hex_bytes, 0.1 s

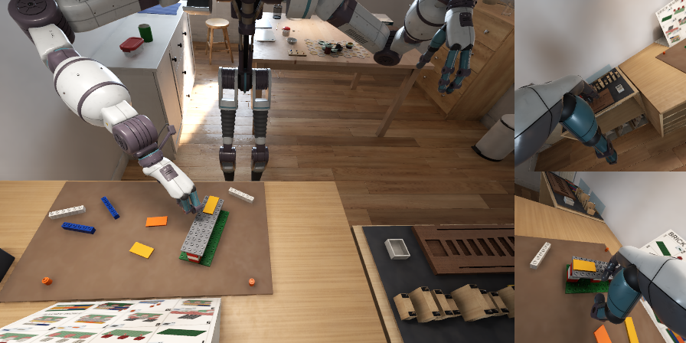R -179 652 433, 5 100 -3, 74 -6 -67, 18, tips 24 31 134, 26 85 135, 9 54 93. L 552 336 721, 0 100 0, -6 0 100, 119, tips 21 13 152, 30 -130 154, 6 -130 154. Base. Camera 748, 4 74 67, 100 -6 0

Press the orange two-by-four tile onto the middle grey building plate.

73F7848617F87ED97ED787FF8047F4800800800800800800800800800800800800000800800800800800800800800800800800800
